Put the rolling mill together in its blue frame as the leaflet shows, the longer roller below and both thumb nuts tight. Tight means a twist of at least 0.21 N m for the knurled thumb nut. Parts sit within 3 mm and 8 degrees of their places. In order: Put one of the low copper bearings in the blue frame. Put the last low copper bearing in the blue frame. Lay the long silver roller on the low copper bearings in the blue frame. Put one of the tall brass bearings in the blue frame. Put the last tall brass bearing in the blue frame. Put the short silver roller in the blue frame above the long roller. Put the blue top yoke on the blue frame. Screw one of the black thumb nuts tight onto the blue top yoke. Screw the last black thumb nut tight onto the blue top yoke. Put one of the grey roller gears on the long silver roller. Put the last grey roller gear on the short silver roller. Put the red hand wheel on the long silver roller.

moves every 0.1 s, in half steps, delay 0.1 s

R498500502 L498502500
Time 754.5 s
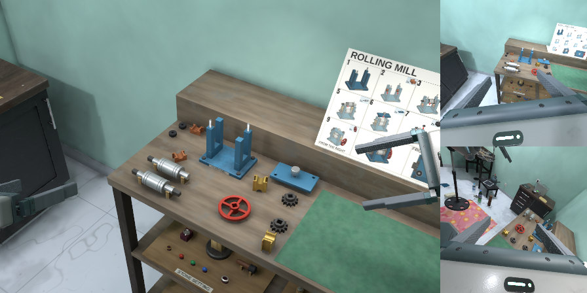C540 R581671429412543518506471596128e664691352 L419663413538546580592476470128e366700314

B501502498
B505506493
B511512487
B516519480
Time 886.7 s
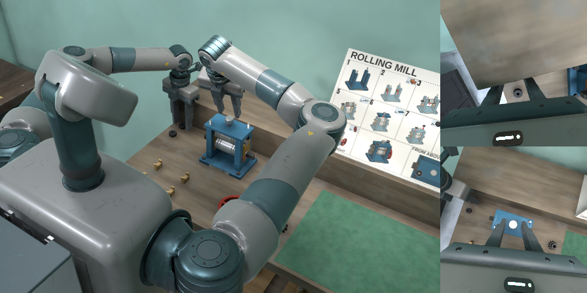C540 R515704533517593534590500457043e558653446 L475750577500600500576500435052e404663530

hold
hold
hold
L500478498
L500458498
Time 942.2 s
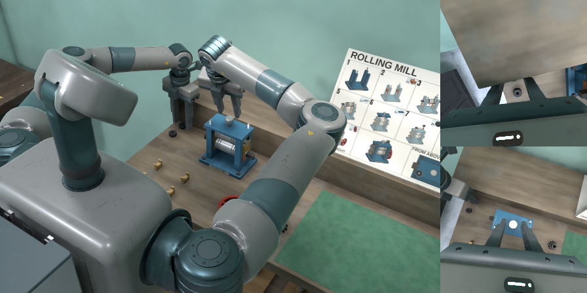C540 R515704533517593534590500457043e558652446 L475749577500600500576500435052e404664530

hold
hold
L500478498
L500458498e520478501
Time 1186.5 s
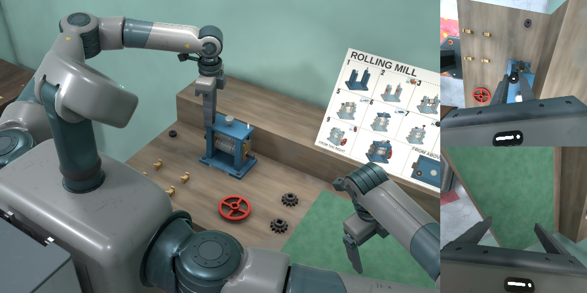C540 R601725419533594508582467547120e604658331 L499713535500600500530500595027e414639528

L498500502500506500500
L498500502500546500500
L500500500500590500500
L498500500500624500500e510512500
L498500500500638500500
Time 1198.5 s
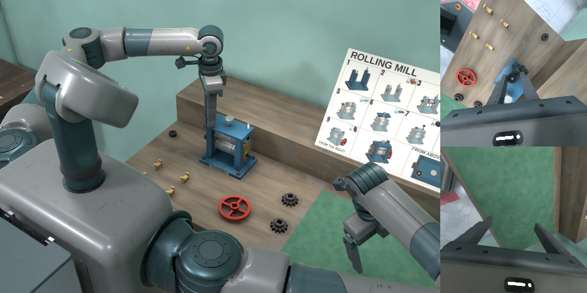C540 R601725419533594508582467547120e604658331 L500713535500600500480500598037e414649529

L498498496502430500500
L496500498502390500500
L498498498500368500500e512498499
L498498498500360500500
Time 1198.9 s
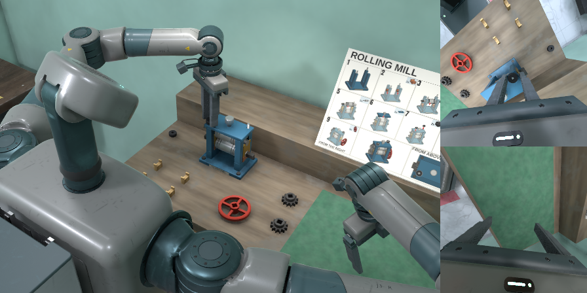C540 R601725419533594508582467547120e604658331 L500713535500600500443499582037e414649529

L498498500500356500500
L496500498500356500500
L496500498500356498500e510494498
L498500498500356498500
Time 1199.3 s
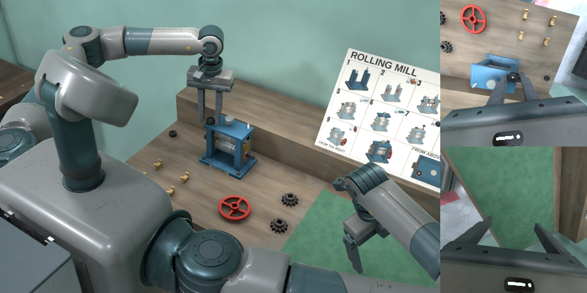C540 R601725419533594508582467547120e604658331 L500713535499600500401499514037e414648529

L498500498500356500500
L498500498500356500500
L498500498500356500500
L496500498500356500500
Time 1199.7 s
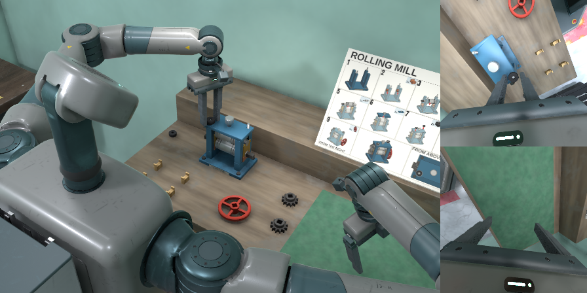C540 R601725419533594508582467547120e604658331 L500713535499600500422499437037e414647529

L496500498500356500500
L496498498500356500500
L498498498502356500500e508494498
L498498498502356500500
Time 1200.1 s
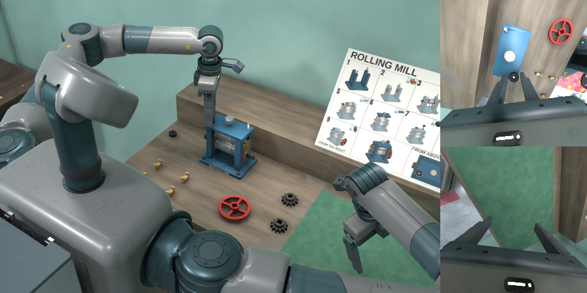C540 R601725419533594508582467547120e604658331 L499713535499600499483499401037e414646529

L498500498502356500500
L498502498500356498500
L498500500500356498500e510496498
L498500500500356500500
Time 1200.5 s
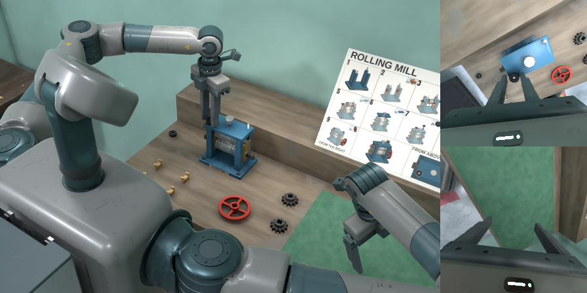C540 R601725419533594508582467547120e604658331 L500713535500600500569500428037e414644529

L498500500500356500500
L498500498500356500500
L498498498500356500500e512490497
L498498498500356500500
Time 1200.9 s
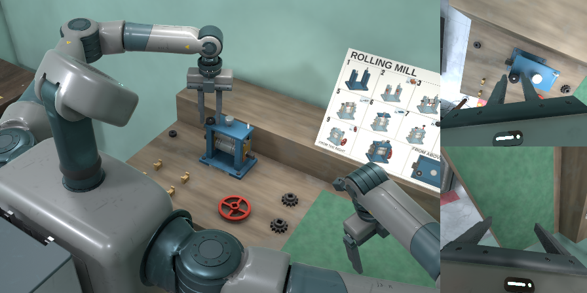C540 R601725419533594508582467547120e604658331 L500713535500600500600500491037e413643529

L498498498500356500500
L498498500500356500500
L496498500500356500500
L496500500500380500500
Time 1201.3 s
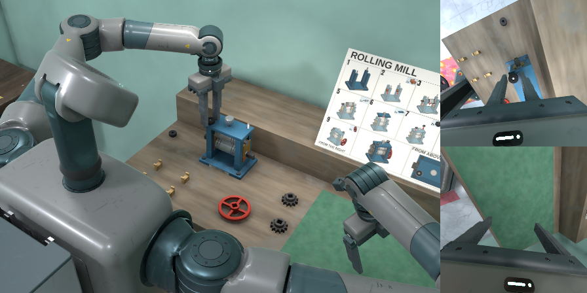C540 R601725419533594508582467547120e604658331 L500713535500600500574500567037e414640528

L496500498500424500500
hold
L498500498
hold
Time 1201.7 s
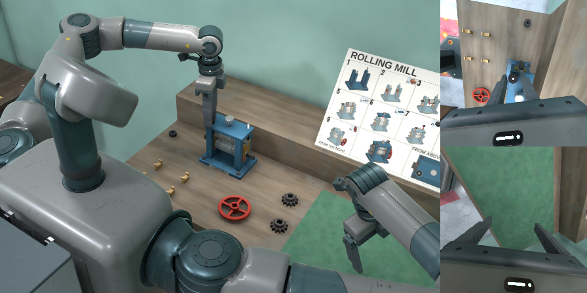C540 R601725419533594508582467547120e604658331 L500713535500600500529500596037e414639528

hold
L496500498500500500463
hold
L498500502
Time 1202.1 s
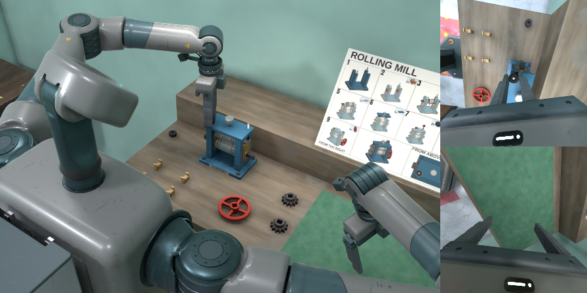C540 R601725419533594508582467547120e604658331 L500713535500600500529500596027e414639528

hold
L498500502502508500500
L498500502502546500500
L498500502500590500500e508512500
L498500502500624500500
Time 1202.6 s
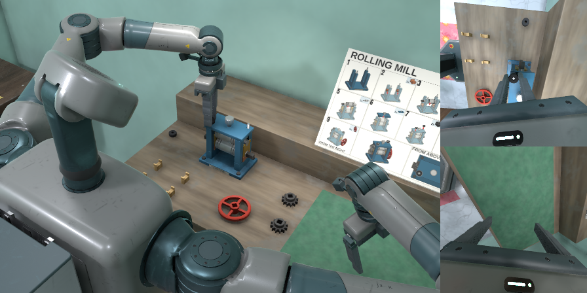C540 R601725419533594508582467547120e604658331 L500713535500600500541500591027e414639528

L498500502500638498500
L498500500500644498500
L496500500500646498500
L496500500500646500500e506516500
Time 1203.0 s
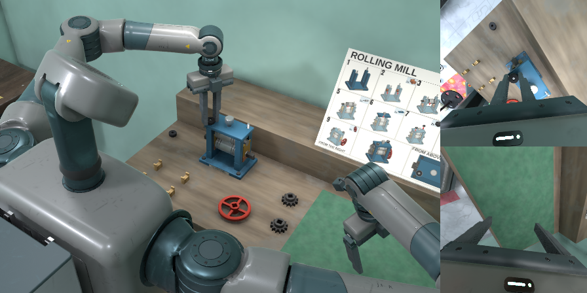C540 R601725419533594508582467547120e604658331 L500713535500600500593500536027e414641528

L496500498500644498500
L496500498500644498500
L494500500500644498500
L494498500500644498500
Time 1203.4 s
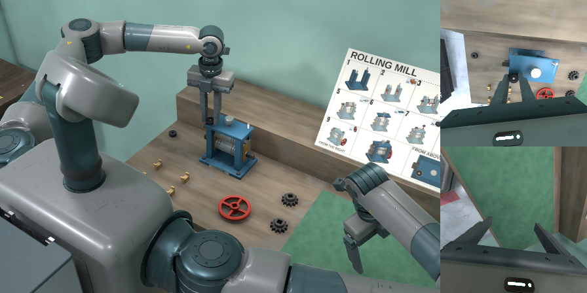C540 R601725419533594508582467547120e604658331 L500713535500600500590500456027e414643528

L494498500500644500500
L492498500500644500500e508512500
L492500500500644500500e508512500
L492500500500644500500e508512500
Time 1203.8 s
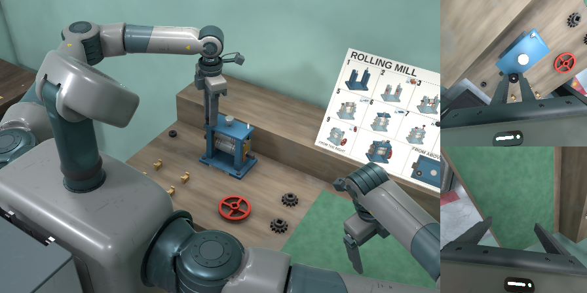C540 R602725419533594508582467547120e604658331 L500713535500600500528500404027e414645529

L492500502500644500500e508514500
L492500502500644500500e512514501
L492500502500644502500e514512499
L492500504500644502500e512510499
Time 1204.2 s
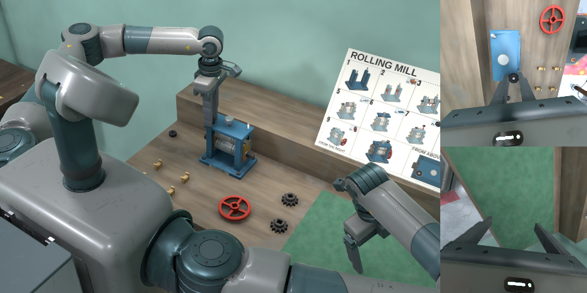C540 R601725419533594508582467547120e604658331 L500713535500600500449500414027e413646529

L492500504500644502500
L494500504502644500500
L494500504502644500500
L494498506502644500500
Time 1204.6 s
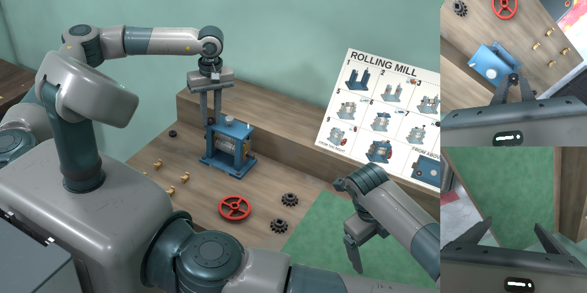C540 R601725419533594508582467547120e604658331 L500713534500600499405500470027e414647529

L494498506502644500500
L496498506502644500500
L496498506502644500500
L496498506502644498500e512502499
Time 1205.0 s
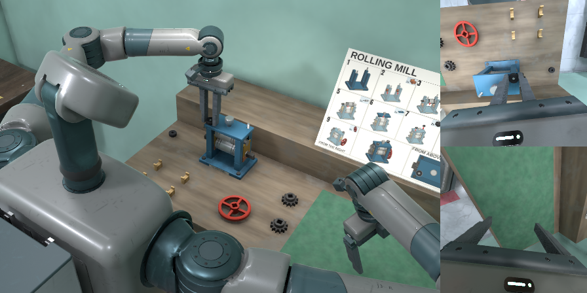C540 R601725419533594508582467547120e604658331 L500713534500600500419500558027e414649529

L496498506500636498500
L496498506500598498500
L496498504500554498500
hold
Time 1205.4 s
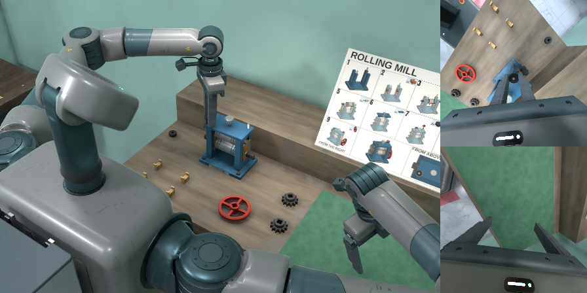C540 R601725419533594508582467547120e604659331 L500713534500600500471500596027e414649529

hold
hold
hold
L498498504502498500515
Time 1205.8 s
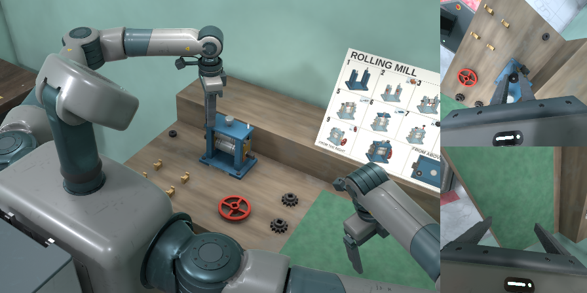C540 R601725419533594508582467547120e604659331 L500713535500600500480500598027e414649529

L498498504502498500510
hold
hold
L498498496500476498500
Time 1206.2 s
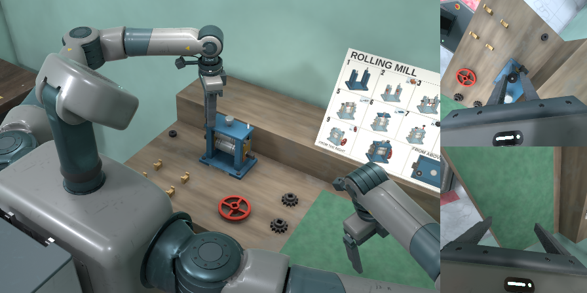C540 R601725419533594508582467547120e604659331 L499713535500600500479500598037e414649529

L496500498500432498500
L496500498500390500500
L496500498500368500500
L498500498500360500500
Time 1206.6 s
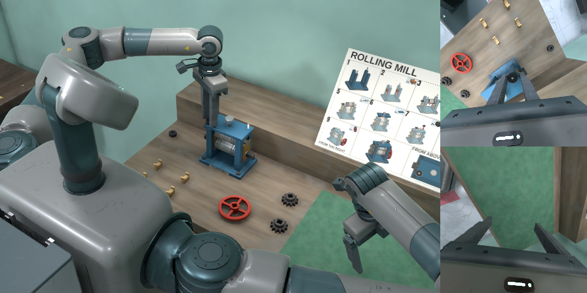C540 R601725419533594508582467547120e604659331 L499713535500600500443500582037e413649529

L498500498500356500500e508498498
L498500498500356500500
L498498498500356500500
L498500498500356500500
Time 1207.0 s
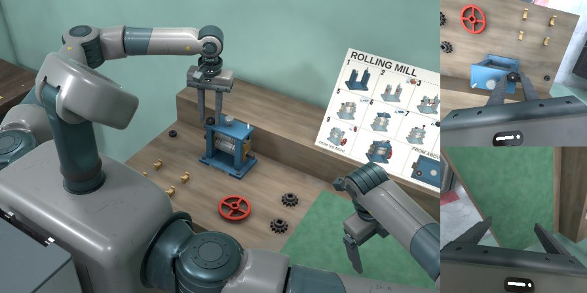C540 R601725419533594508582467547120e604658331 L500713535500600500403499525037e414648529

L498500498500356498500e506496498
L496500498500354498500
L496498498500356500500
L498498498500356500500
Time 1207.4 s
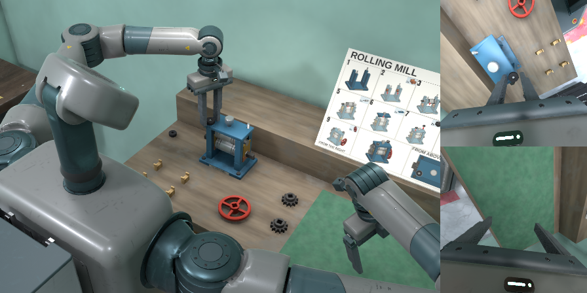C540 R601725419533594508582467547120e604659331 L500713535500600500422500437037e414646529

L498500498500356500500
L498500498500356500500e508496498
L496500500500356500500
L496498500500356500500
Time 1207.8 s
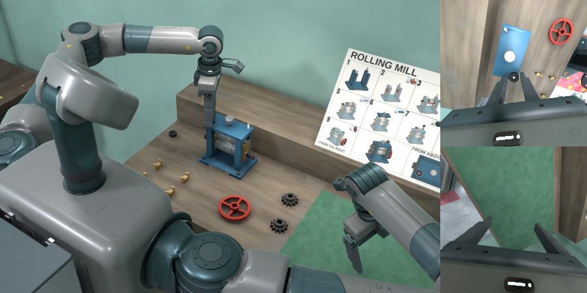C540 R601725419533594508582467547120e604659331 L500713535500600500483500401037e414645529

L498498498500354500500
L498498498502354500500e510490496
L498500498502356500500
L498500498502356500500
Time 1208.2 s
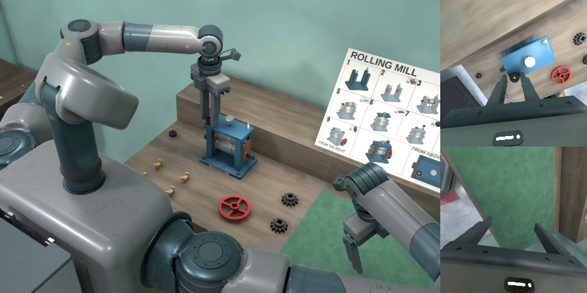C540 R601725419533594508582467547120e604659331 L499713535500600500569500428037e413643528

L498500498500356500500
L498500500500356498500
L498500500500356500500e510490496
L496500500500356500500
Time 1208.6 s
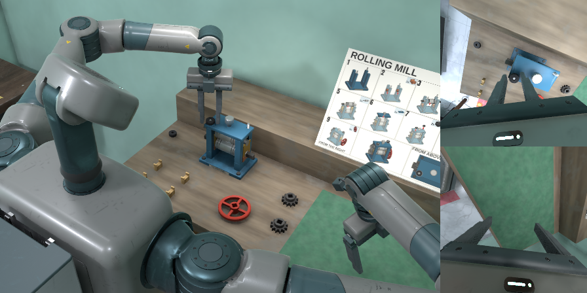C540 R601725419533594508582467547120e604659331 L500713535500600500600500502037e413641528

L496500498500356500500
L498500498500356500500
L498500498500356500500
L498498498500380500500
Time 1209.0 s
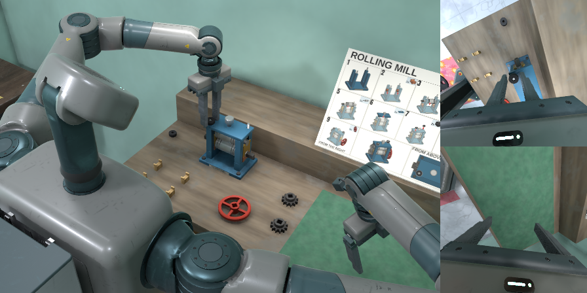C540 R601725419533594508582467547120e604659331 L499713535500600500567500575037e413639528

L496498498500424500500
L496500498500464500500
hold
hold
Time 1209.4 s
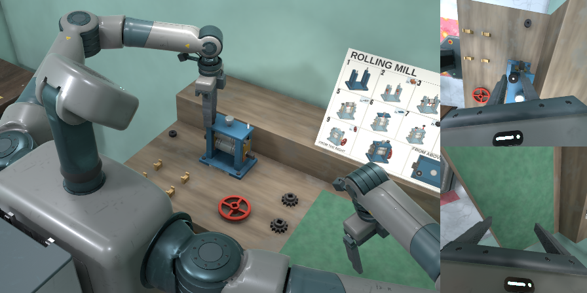C540 R601725419533594508582467547120e604659331 L499713535500600500529500596037e414637527

hold
L498500500500500500463
hold
hold
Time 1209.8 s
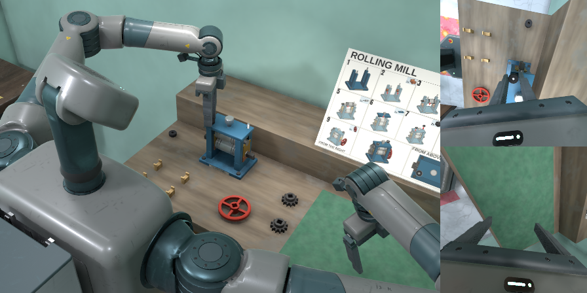C540 R601725419533594508582467547120e604659331 L499713535500600500528500596027e414637527

hold
L498498502500508500500
L498498502500544500500
L498498500500586500500e510510500
L498498500500618500500
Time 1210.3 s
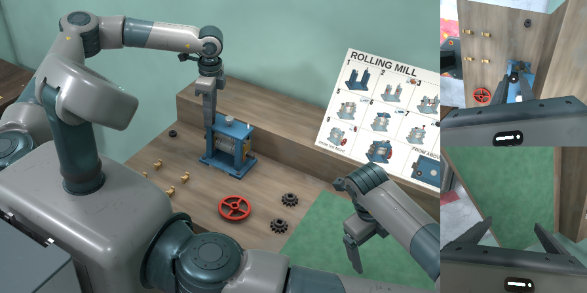C540 R601725419533594508582467547120e604659331 L499713535500600500534500594027e414638527

L498498500500634500500
L498498500500638500500
L496498500500638500500
L496498500500638500500
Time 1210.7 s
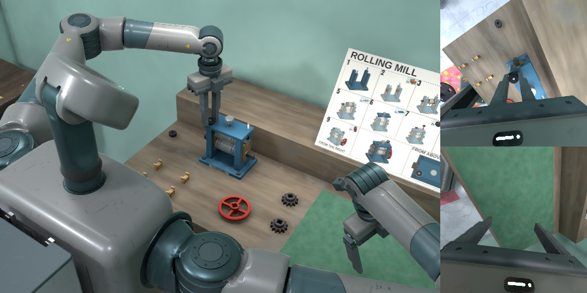C540 R601725419533594508582467547120e604659331 L500713535500600500587500549027e414639528

L496498500500638500500
L494498500500638500500e508512500
L494498500500638500500
L494498500500638500500
